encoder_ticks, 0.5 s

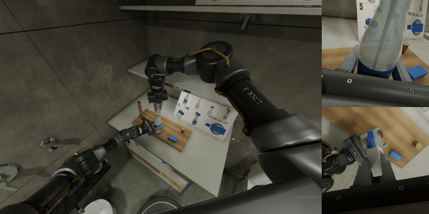R joints 103 3 -117 67 -70 22 -30, 614 -92 1108, 0 0 -100, 8 -100 0, 21. L joints 44 6 -70 50 -15 24 -144, 617 -111 940, 32 -93 -17, -95 -32 0, 57. Torso joints 889. Base. Head -11 44. Camera 131 -17 1589, 71 -14 -69, -19 -98 0
3223,2085,717,2815,1247,2303,1707,21,2551,2114,1255,2620,1879,2323,405,57,889,0,0,2048,1920,2548

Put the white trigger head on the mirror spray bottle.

3195,2081,711,2806,1264,2283,1707,0,2551,2114,1255,2620,1879,2323,406,48,889,0,0,2048,1922,2548
